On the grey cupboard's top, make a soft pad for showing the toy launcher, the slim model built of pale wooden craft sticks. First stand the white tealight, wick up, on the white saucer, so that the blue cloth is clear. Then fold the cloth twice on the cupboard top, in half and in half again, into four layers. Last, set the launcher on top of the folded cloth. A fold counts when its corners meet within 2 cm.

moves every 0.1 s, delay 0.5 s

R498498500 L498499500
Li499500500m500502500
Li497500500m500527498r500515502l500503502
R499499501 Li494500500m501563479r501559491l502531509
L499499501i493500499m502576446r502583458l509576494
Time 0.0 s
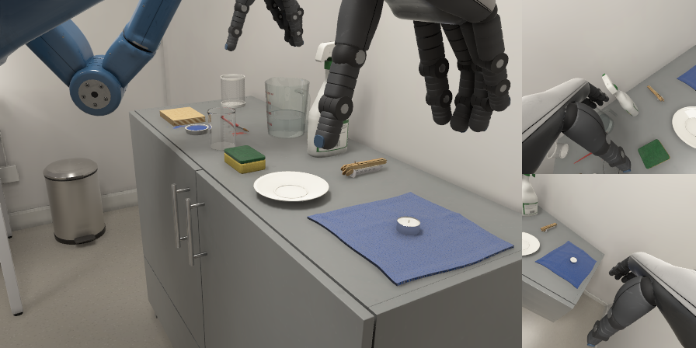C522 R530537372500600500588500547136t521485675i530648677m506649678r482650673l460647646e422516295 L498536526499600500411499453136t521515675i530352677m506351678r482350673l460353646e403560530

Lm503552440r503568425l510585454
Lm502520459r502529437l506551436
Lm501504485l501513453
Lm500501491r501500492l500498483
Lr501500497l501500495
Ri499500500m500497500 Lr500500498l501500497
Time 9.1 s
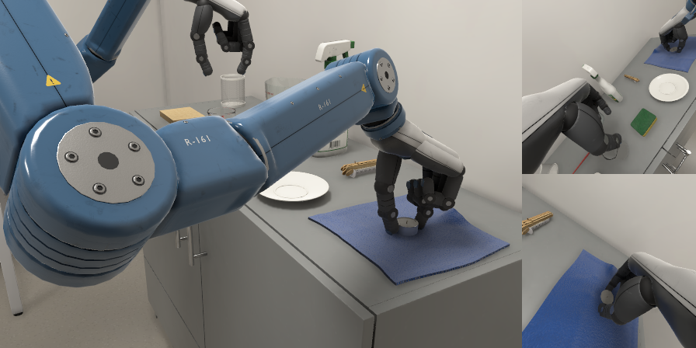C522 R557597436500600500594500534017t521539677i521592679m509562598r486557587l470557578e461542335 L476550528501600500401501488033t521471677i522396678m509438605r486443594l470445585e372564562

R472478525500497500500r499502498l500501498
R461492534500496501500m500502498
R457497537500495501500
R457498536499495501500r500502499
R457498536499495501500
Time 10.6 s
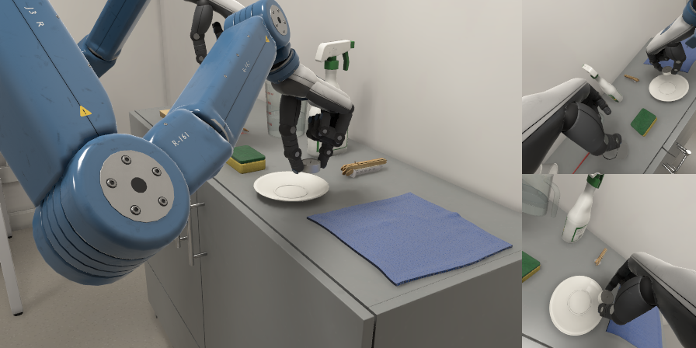C522 R515582472501600500587499549018t521539677i521592679m509564589r486561579l469559572e460553352 L476550528501600500401500488033t521471677i522396678m509438605r486443594l470445585e372564562

hold
hold
hold
R499504500
R499509499
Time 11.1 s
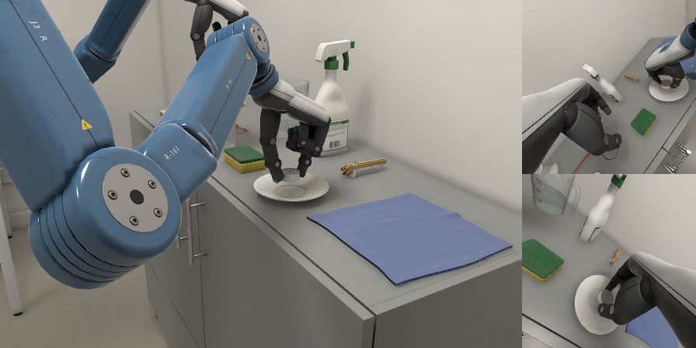C522 R510591477500600500586500551018t521539677i521592679m509564589r486561579l469559572e457557355 L476550528501600500401501488033t521471677i522396678m509438605r486443594l470445585e372564562

R499512499
R499510499
hold
R499501500
hold
R499499500
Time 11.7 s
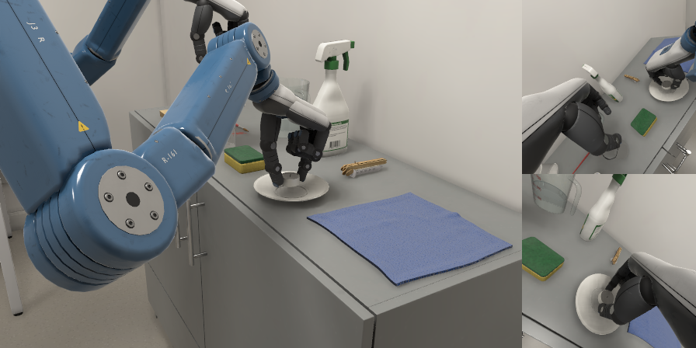C522 R510594477500600500586500551018t521539677i521592679m509564589r486561579l469559572e456557354 L476550528501600500401501488033t521471677i522396678m509438605r486443594l470445585e372564562

hold
R499500500
R499501500
R499503500
R498504500
R498504500
R498499500
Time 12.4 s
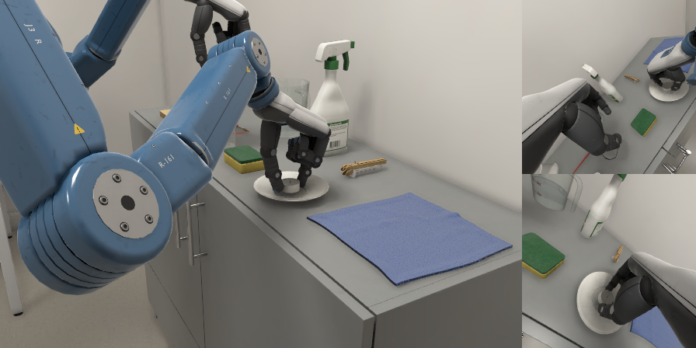C522 R510595476500600500586500551018t521539677i521592679m509564589r486561579l469559572e455557354 L476550528501600500401501488033t521471677i522396678m509438605r486443594l470445585e372564562

hold
hold
hold
R499499500
hold
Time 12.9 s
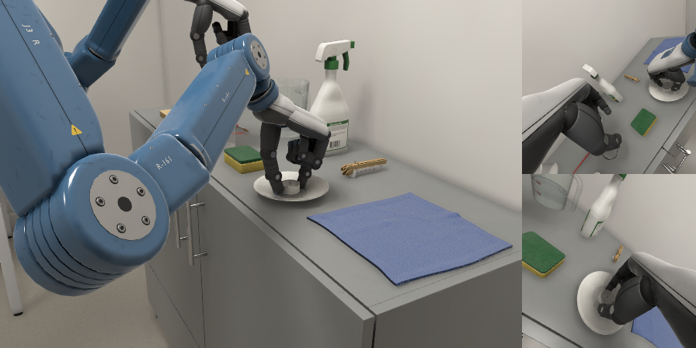C522 R510596476500600501586499551018t521538677i521592679m509564589r486561579l469559572e454558354 L475550528501600500401501488033t521471677i522396678m509438605r486443594l470445585e372564561

Rt500507499i501493499
Rt500499500i500499500
Ri500501500
hold
Rt500500499i500501500
Ri499502500
Rt500496500i499506500m500500501r500500501l500500501
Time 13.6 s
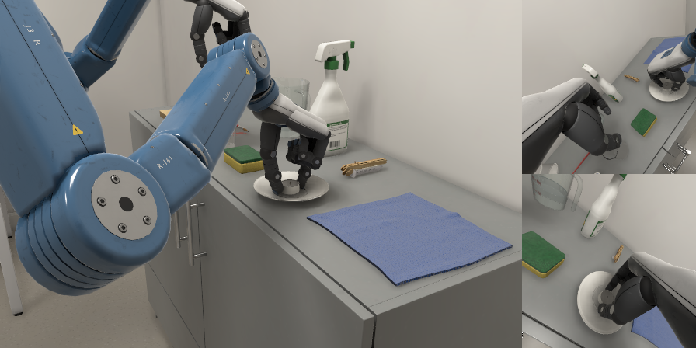C522 R510596476500600500586500551021t521536678i521592679m509564589r486561579l469559572e454558354 L476550528501600500401501488033t521471677i522396678m509438605r486443594l470445585e372564562

Rt501493500i500510499m500501505r500500504l500499502
Rt501492500i501513499m500498509r500499506l501497507
Rt501496500i501509499m499498511r500495507l501498504
Rt500498500i500501500m499498510r500497508l501498507
Rr500499506l501499506
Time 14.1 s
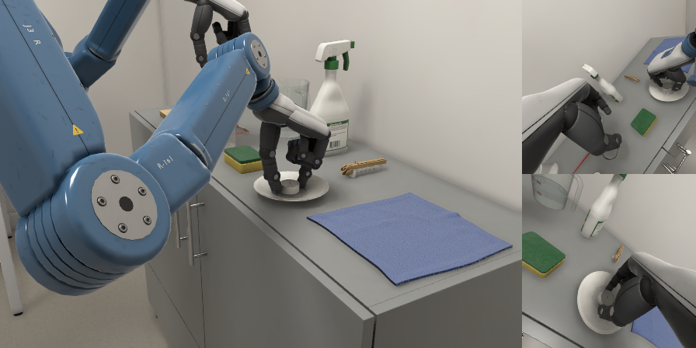C522 R510596476500600500586500551023t521535677i521595679m509564589r486561580l469559572e454558354 L476550528501600500401501488033t521471677i522396678m509438605r486443594l470445585e372564562

Rm500500503r500501504
Rt500498500r500500503
Ri499499500m500500501l500500501
Rm500500501
hold
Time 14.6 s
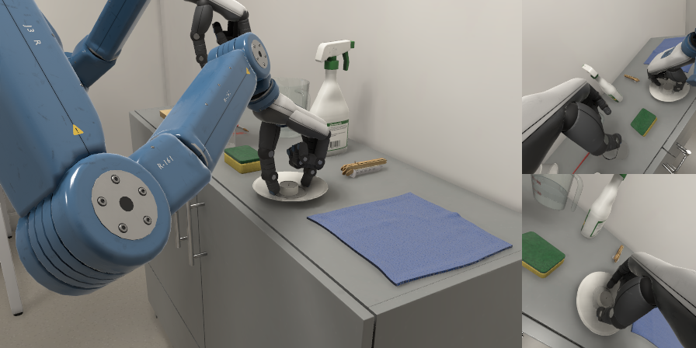C522 R510596476500600500586500551032t521530677i522604678m509562604r486557591l470555582e454558354 L476550528501600500401501488033t521471677i522396678m509438605r486443594l470445585e372564562

R499497500
R499488500
R500477499t500501500i500498500
R505467494t500505500i500495500
R513464485500499500500
R525474472501499501500t500505500i500495500
R535487461502499501500t500503499r500500499 L500499499t500497500i500501500
